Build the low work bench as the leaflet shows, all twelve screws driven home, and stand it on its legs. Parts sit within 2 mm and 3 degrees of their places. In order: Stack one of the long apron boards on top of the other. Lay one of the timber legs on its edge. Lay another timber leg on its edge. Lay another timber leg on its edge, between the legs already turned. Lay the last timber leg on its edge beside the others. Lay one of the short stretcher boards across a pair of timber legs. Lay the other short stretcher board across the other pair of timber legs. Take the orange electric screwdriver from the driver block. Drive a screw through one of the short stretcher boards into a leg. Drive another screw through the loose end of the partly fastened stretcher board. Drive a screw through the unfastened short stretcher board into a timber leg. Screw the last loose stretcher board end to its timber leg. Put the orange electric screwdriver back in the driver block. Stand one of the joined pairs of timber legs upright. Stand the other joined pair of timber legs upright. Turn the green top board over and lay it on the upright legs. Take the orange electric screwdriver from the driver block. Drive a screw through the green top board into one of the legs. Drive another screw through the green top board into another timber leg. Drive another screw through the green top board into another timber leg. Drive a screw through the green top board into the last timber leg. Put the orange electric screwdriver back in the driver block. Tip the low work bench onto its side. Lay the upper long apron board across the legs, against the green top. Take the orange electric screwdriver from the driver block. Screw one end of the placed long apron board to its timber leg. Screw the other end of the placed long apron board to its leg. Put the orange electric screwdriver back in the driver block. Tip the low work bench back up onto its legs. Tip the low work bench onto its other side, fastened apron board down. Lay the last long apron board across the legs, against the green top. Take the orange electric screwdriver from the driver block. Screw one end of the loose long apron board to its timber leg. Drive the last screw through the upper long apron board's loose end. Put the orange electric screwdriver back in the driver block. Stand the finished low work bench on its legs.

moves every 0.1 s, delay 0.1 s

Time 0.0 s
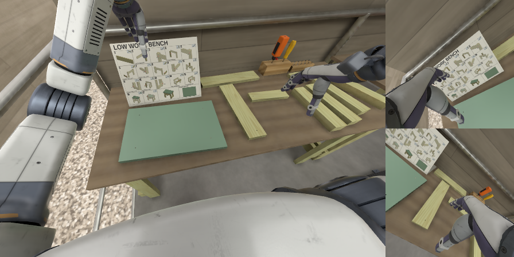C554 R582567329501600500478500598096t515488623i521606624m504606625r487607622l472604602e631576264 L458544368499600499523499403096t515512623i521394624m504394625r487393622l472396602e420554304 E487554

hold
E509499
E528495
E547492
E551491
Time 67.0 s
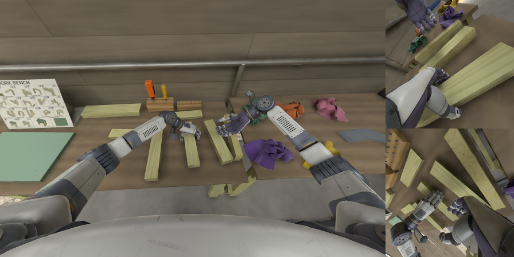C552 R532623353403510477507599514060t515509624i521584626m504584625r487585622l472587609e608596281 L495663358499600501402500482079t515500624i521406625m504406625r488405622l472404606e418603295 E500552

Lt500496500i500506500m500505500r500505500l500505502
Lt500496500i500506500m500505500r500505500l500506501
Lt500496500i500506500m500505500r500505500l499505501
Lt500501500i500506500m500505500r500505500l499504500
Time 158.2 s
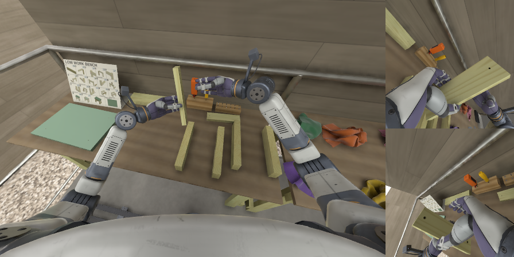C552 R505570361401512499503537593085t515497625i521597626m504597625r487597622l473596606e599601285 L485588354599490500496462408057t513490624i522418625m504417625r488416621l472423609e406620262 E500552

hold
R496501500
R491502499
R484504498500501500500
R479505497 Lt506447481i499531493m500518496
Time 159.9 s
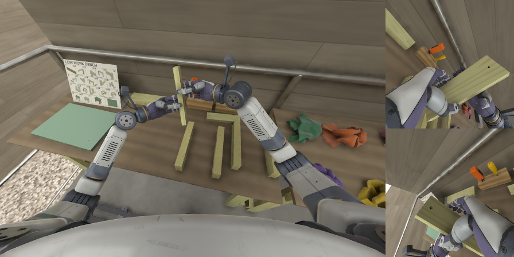C552 R487573360401512500504537593083t515498625i521595626m504596625r488596622l473594607e586606290 L485588355600490500496462408057t515490624i522418625m504417625r488417621l472423609e405620262 E500552

Rt500510500i500490500m500488500r500488500l499491500
Rt500510500i500489500m500488500r500489500
Rt500499500i500501500m500500499r500500499l499502499
Rt501520498i500493499m500497499r500498500
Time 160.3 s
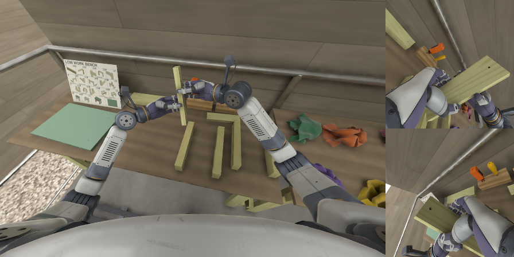C552 R488573360401512500504537593060t515508625i521583626m504583626r487583622l473579610e586606290 L485588354600490500496462407057t515490624i522418625m504417625r488417621l472423609e406620262 E500552

Rt503541491i499483497m500492497r500496499
Rt505553483i499472495m501485497r500493500
Rm501484497r501492499
Rt505552481i500468493m501480496l500496500
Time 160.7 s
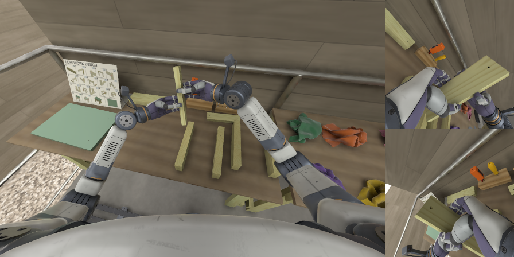C552 R487573360401512500504537593057t515512625i521584625m504584625r487584622l472582609e586606290 L485588354600490500496462408057t516490624i522418625m504417625r488417621l472423609e406620262 E500552

Rt504552481
Ri499468493
hold
Lt502471495i499516498m500509499r500504500
Lt499500500i500501500m500501500r500500501
Lt500502500i500498500m500498500r500498500l500498500
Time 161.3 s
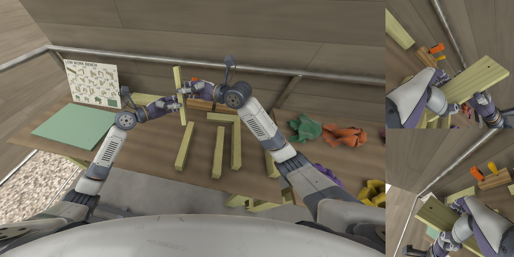C552 R487573360401512500504537593057t516512625i521584625m504584625r488584621l472578609e586606290 L485588354600490500496462408058t516491624i522418625m504417625r488417622l472423609e406620262 E500552

Lt500503500i501496500m500496500r500496500l500495500
Lt500510499i500490500m500489500r500490499l500488500
Lt500515499i500484500m500485500r500486500l500483497
Lt500509500i499491500m500492500r500492500
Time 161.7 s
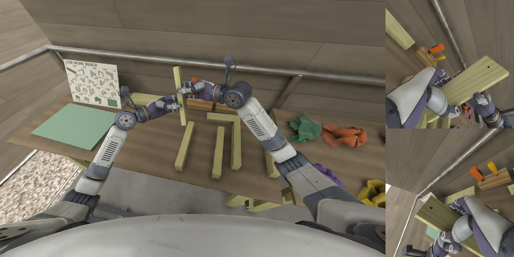C552 R487573360401512500504537593057t516512625i521584625m504584625r488584621l472578609e586606290 L485588355600490500496462408069t516496624i522412625m504412625r488412622l472415610e406620262 E500552

Lt500501500i499499500m500499500
hold
Lt500497500
L498501500
L494501499t499499500
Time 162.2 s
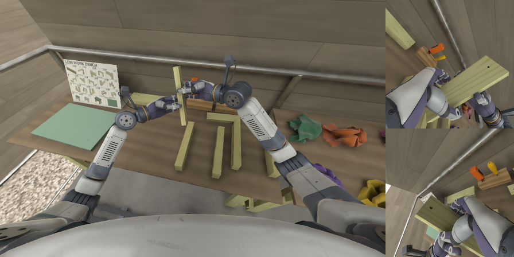C552 R487573359401512500504537593057t516512625i521584625m504584625r488584621l472578609e586606290 L485588355600490500496462408083t516503624i521405626m504405626r488404622l472405607e406620262 E500552

L486501499
L478501499
L469502500
L460504501
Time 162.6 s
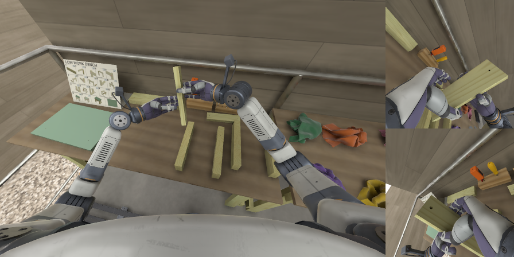C552 R487573359401512500504537593057t516512625i521584625m504584625r488584621l472578609e586606290 L478588354600490500496462408082t515502624i521405626m504405626r488404622l472405607e403619260 E500552

R500501500500500499500 L454506501500501501500
R502504500500500496500 L452507499501501502500
R504510501501499492500 L455506497502502506500
R507517501501498487500 L462506496503503510500
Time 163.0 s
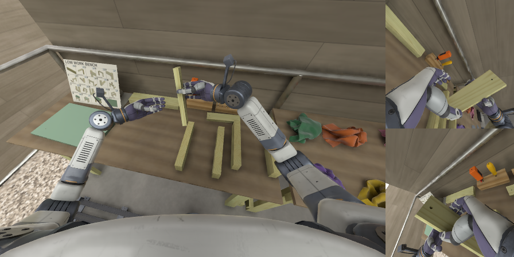C552 R488575360401515500506537593057t516512625i521584625m504584625r488584621l472578609e587605290 L460591354600492499497463407082t515502624i521405626m504405626r488404622l472405607e395616255 E500552

R509523502502498482500 L470504495505505515500
R511526501502498478500t502552481 L479504494506506519500
R512528502502498475500e511481511 L484503492507507522500
R512529502502498475500 L487503490508507523500
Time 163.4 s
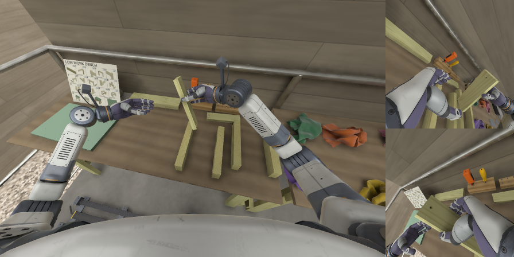C552 R492585360409540498512532594057t515512625i521584625m504584625r488584621l472578609e590601292 L449593352599515493498468405082t515502624i521405626m504405626r488404622l472405607e387609254 E500552

R512531503502498475500 L488502490508507523500
R511532503502497474500 L489504489508507524500
R509531502502497474500 L489504489508507524500
R508530501502497475500t503551482i500469494m500481496 L489504490508507524500
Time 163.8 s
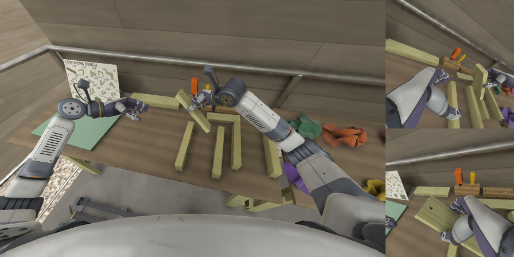C552 R497599361429570497519524595057t515512625i521584625m504584625r488584621l472578609e592594296 L444596347587547487497478402082t515502624i521405626m504405626r488404622l472405607e379601255 E500552

R508530501502498475500 L489504490508507523500
R509531500502498475500 L489505490507507523500
R510531500502498475500 L489505489507507523500
R511532500502497475500e490491510 L489505490508507524500
